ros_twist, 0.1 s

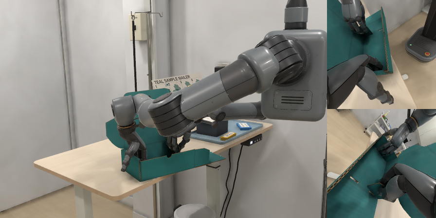R 474 -142 934, 26 -23 -94, 70 71 2, 0, tips 15 39 122, 24 52 124, 6 52 123, -13 52 120. L 559 88 931, 10 37 -92, 15 91 38, 84, tips 17 3 124, 28 -96 125, 6 -99 125, -18 -109 120. Base. Camera 14 1154 1392, 36 -91 -21, -93 -36 -3

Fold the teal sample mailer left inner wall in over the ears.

right_twist: {linear: {x: 0.000, y: 0.000, z: 0.000}, angular: {x: 0.00, y: 0.00, z: 0.00}}
right_gripper: {position: 0.000}
right_thumb: {thumb_x: 0.000, thumb_y: 0.000, thumb_z: 0.000}
right_index: {index_x: 0.000, index_y: 0.000, index_z: 0.000}
right_middle: {middle_x: 0.000, middle_y: 0.000, middle_z: 0.000}
right_ring: {ring_x: 0.000, ring_y: 0.000, ring_z: 0.000}
left_twist: {linear: {x: 0.029, y: -0.003, z: -0.006}, angular: {x: -0.06, y: 0.06, z: -0.51}}
left_gripper: {position: 0.079}
left_thumb: {thumb_x: 0.001, thumb_y: -0.010, thumb_z: 0.001}
left_index: {index_x: 0.000, index_y: 0.000, index_z: 0.000}
left_middle: {middle_x: 0.000, middle_y: -0.019, middle_z: -0.001}
left_ring: {ring_x: 0.000, ring_y: 0.000, ring_z: 0.000}
cmd_vel: {linear: {x: 0.000, y: 0.000}, angular: {z: 0.00}}
